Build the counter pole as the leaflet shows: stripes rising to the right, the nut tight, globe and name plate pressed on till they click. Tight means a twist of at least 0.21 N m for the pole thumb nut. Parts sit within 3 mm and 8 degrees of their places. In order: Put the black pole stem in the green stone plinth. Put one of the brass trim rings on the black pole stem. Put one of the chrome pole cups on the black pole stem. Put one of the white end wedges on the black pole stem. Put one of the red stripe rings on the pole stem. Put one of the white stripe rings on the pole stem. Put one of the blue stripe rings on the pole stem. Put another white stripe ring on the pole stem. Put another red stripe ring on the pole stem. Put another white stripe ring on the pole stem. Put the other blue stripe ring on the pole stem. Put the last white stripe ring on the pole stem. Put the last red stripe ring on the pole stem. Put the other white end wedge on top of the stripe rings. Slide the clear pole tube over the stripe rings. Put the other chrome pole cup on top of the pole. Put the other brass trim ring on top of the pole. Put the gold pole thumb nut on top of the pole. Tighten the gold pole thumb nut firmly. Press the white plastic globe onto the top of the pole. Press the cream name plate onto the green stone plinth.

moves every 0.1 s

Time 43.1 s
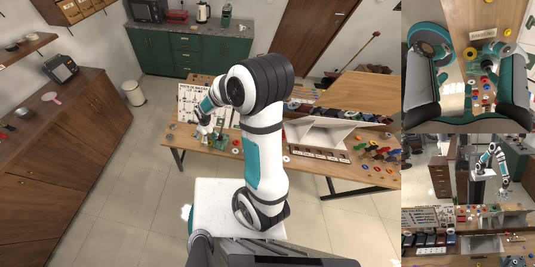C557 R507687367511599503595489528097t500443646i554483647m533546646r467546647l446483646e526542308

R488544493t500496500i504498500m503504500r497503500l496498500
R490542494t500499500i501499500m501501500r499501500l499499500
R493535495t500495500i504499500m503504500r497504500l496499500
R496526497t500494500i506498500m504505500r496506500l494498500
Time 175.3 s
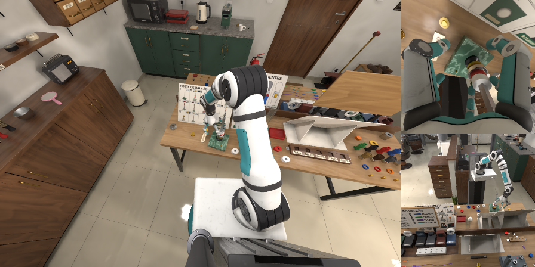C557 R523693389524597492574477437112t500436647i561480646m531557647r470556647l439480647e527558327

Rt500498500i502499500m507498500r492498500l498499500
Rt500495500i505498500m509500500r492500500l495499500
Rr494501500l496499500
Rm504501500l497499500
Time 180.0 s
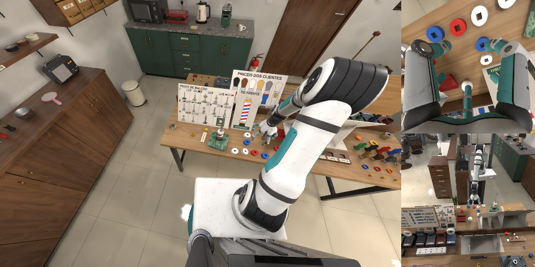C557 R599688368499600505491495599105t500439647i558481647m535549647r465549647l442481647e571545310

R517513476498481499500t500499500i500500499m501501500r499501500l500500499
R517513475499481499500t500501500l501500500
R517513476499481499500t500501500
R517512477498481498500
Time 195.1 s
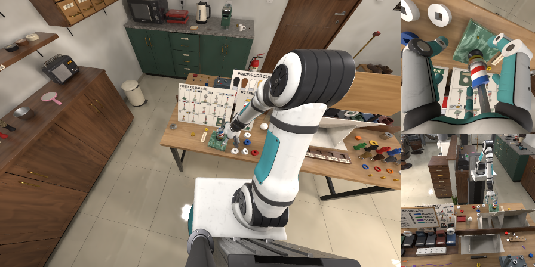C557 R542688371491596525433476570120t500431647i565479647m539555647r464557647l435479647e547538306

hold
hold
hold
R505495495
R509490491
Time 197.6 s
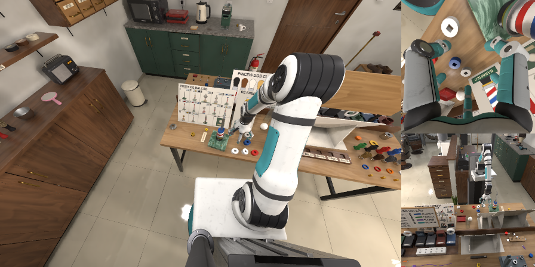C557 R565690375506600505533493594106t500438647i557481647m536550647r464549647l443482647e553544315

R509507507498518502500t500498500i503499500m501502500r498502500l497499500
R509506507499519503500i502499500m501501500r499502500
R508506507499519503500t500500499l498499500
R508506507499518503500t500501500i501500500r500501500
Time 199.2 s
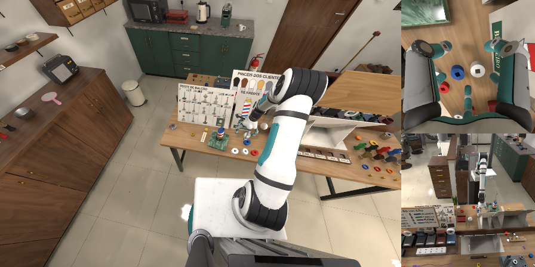C557 R578703388488599498598512517104t500440647i557482647m535549647r465548647l443481647e566561329

R502508501500505501500
R501506500
hold
R500500499
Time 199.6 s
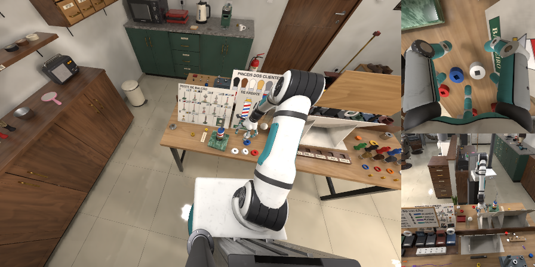C557 R579706389487599499598513512104t500440647i557482647m535549647r465548647l443481647e567563330

hold
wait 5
R499499499
hold
hold
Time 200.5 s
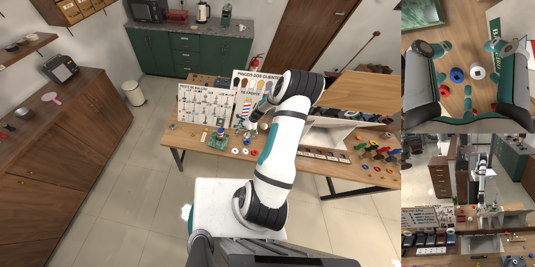C557 R578706389488599499598513512104t500440647i557482647m535549647r465548647l443481647e567563330

hold
R500504500500501500500
R499510500500502500500
R498517500500503500500
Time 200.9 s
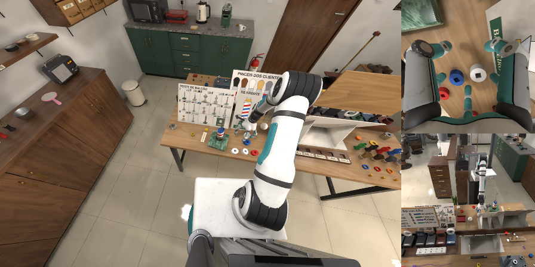C557 R578709389487599499599513510104t500440647i557482647m535549647r465548647l443481647e567564331

R498520501500503500500
R499517500
R500511499
hold
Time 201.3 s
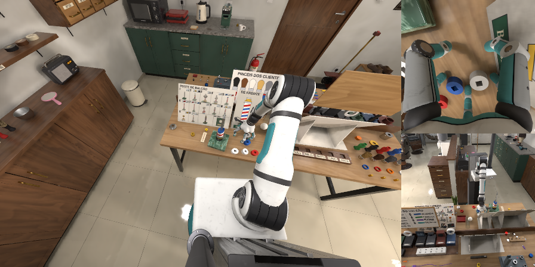C557 R577716389488599499599513508104t500440647i557482647m535548647r465548647l443481647e568569334

hold
R500500499
Rt500503500i497501500m498497500r502497500l503501500
Rt500505500i495501500m497496500r503496500l505502500
Rt500505500
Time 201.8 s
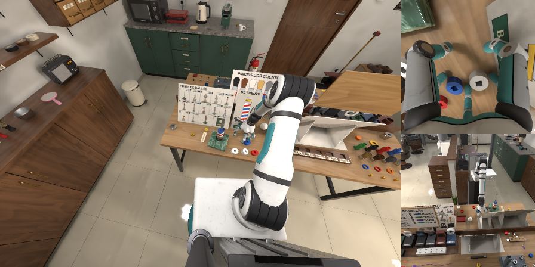C557 R578716389488599499599512508098t500443647i554482647m533546647r466546647l446482647e568569335

Ri496501500m498496500r503497500l504501500
Rt500507499i491503499m494492499r506492499l509503499
Rt500510499i487505498m492488498r509488498l513504498
R501500500r507490498
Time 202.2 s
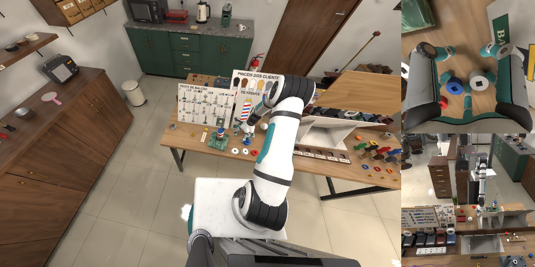C557 R577716389488599499599512508078t500452646i544486645m528537645r472537646l456486645e568570335

R502499500t500509499i488504498m493490498r507490498l511504498
R503499499t500507499m493493499l508503499
R503499499t500508499i492503499m491492499r508493499l508503499
R502500499t500507499i493502499m491493498r509493498l507502499
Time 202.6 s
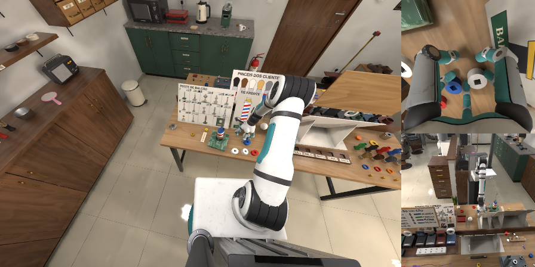C557 R578716389487599499599513508064t500461645i534489644m527530645r473530645l466489644e569570335

Rt500496502i507498503m499505502r501505502l493498503
Ri509497503m500507502r500507502l491497503
Rm499508502r500508502
Rt500498500m497507500r503506500
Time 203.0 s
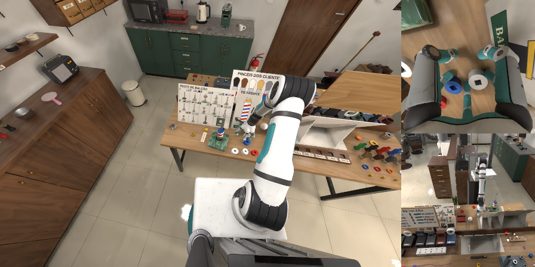C557 R579716389488599499599512508073t500456647i541487647m528535647r471535647l459487647e569570335

Rr504505500
R500499499m497504500
R500497499m496502500r504502500
R501493500r505500500
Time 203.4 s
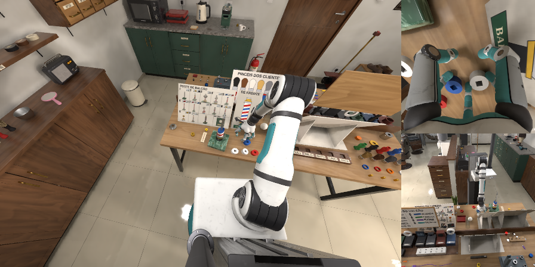C557 R578715389488599499599513508077t500456646i541487647m528539647r472540647l458487647e569570334

R501489500m495499500r505498500
R500487499
R500487499m495497499r505497499
R500490499m494497499r506497499
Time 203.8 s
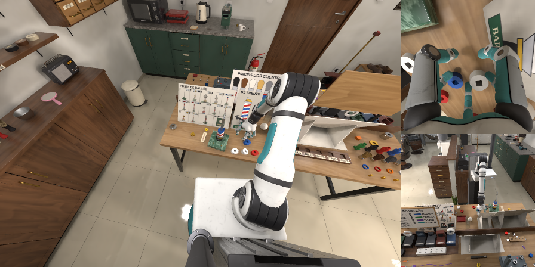C557 R579710390488599499599513508076t500456646i541487647m528539647r473538647l458487647e568566333

Rm494496499r506496499
Rm494496499r506496499
Rm493496498
Rm493496498r506497498
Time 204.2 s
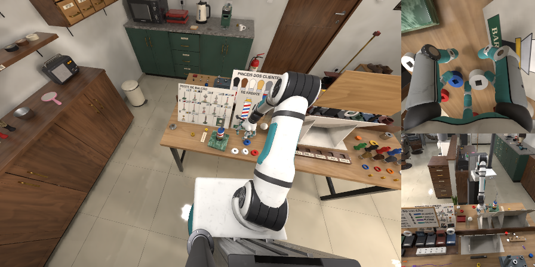C557 R579710389487599499599513508074t500456646i541487647m527536647r473536647l458487647e568566332

Rr507497498
Rm493497499
Rm492498499
R500498499r507499499
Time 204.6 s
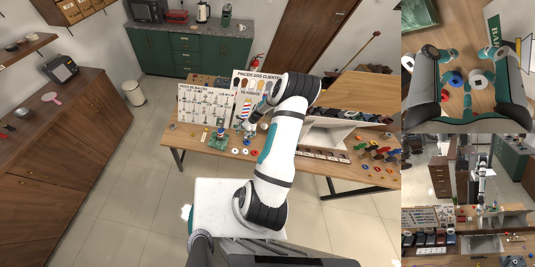C557 R579710389487599499599513508072t500456646i541487647m527535647r473535647l458487647e568566332

R499493499
R497485499500501499500m491498498r508499499
R493473499500501498500
R488461498499501497500r508500499
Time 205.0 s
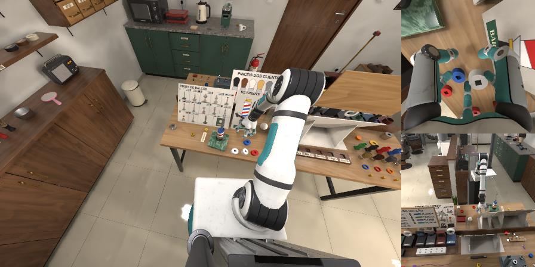C557 R576702389489599499599511507072t500456646i541487647m527535646r473535647l458487647e566561329

R484455497499501496500
R482452497499501495500m491499499r509500499
R481451497498501495500m490499499r509500498
R481451497498502496500
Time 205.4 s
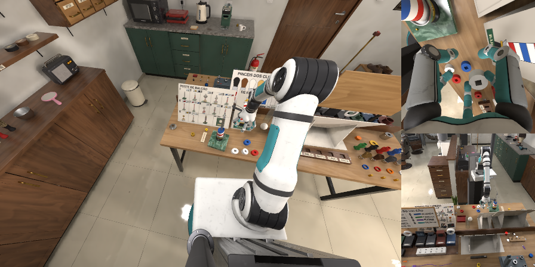C557 R569681388496600497600504505073t500456646i541487647m527535647r473536647l458487647e558549320

R482451497498502496500r510499498
R482450496498501496500
R482450496498501495500
R482450496498502495500m489499498
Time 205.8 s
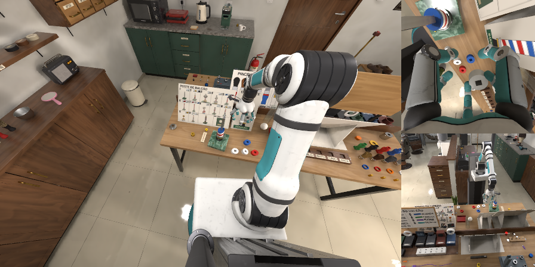C557 R561660387503600495600497503073t500456646i541487647m527535647r473536646l458487647e551540308

R482451497498502496500
R482451497498501496500r511499499
R481453496498501496500
R478458495498501496500
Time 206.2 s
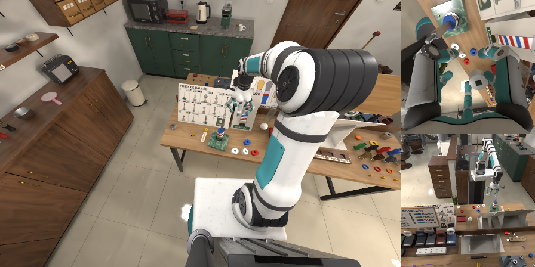C557 R553640386510599493600490501073t500456646i541487647m527536647r473536647l458487647e546535299

R471470494498502496500
R463483493498502495500m489498497r512498498
R456495493498501495500m488498497
R453503492498501496500r512497498
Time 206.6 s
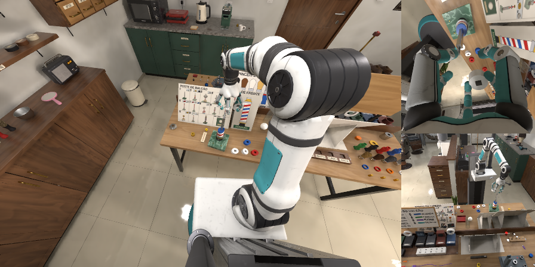C557 R536634383517598490599483499073t500456646i541487647m527536646r473536647l458487647e541533296

R458507492499501497500
R467508493499501497500r513497498
R480508495
R492507498
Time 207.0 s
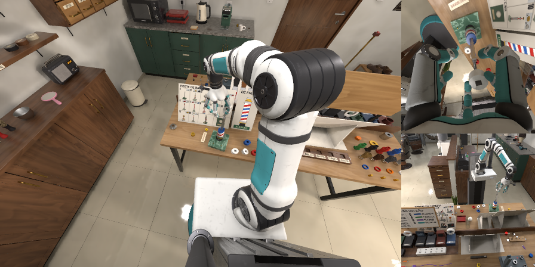C557 R524638381521597488598479498073t500456646i541487647m527536646r473536647l458487647e536535298

R499505499m487498498r513497497
R501504499
hold
hold
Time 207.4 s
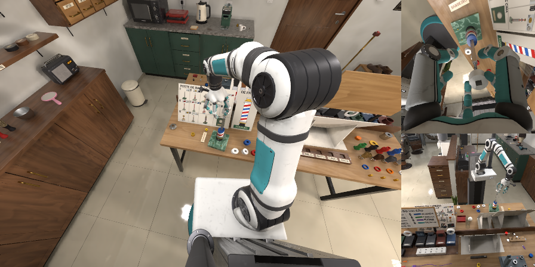C557 R524639381520597488598480498072t500456646i541487647m527536647r474535646l458487647e536535299

Rm486497497
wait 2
Rm485497497r513498498
hold
R502499499
Rr513498497
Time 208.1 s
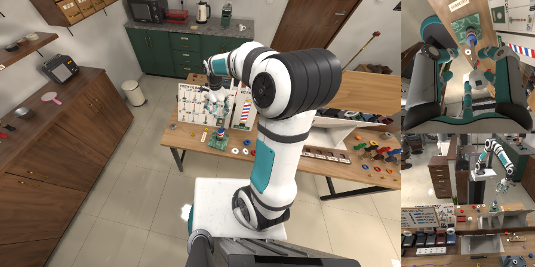C557 R524639381520597488598480498073t500456646i541487647m527536647r474535647l458487647e536535299

Rm485496497
Rm484496497r514498497
hold
hold
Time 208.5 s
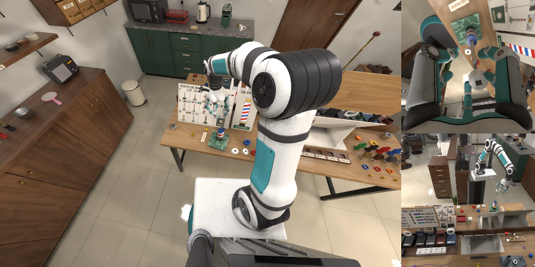C557 R524639381520597488598480498072t500456646i541487647m527536647r474535646l458487647e536535299

R501502498500500499500
R500506497501499499500
R500513497501498498500m484496496
R500518498501497498500m483496496r514499498
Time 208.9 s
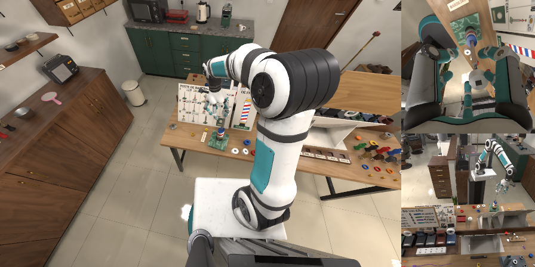C557 R524643381522597489598478500072t500456646i541487647m527536647r474535646l458487647e535536300

R500524498501498499500
R500526498
R501529498r515498497
R501531499
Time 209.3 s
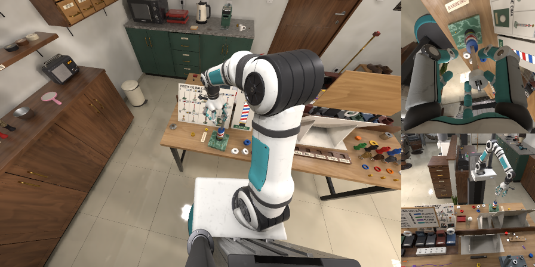C557 R523654381523597490597477501072t500456646i541487647m527535647r473536647l458487647e533538304

R502536499m483497496
R502539499
R501540499
R501539499
